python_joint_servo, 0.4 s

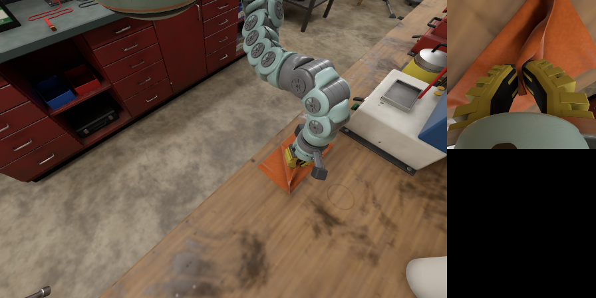R joints 31 12 29 16 47 -36 26, 412 -370 40, 0 1 -100, -99 -14 0, 5. Torso joints 736. Camera 202 -629 522, -1 52 -85, 100 2 0
arm.servo_j([0.549, 0.207, 0.509, 0.273, 0.822, -0.635, 0.457])
arm.gripper.move(0.005)
torso.move(0.736)

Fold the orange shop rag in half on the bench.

arm.servo_j([0.431, 0.263, 0.496, 0.201, 0.655, -0.607, 0.650])
arm.gripper.move(0.006)
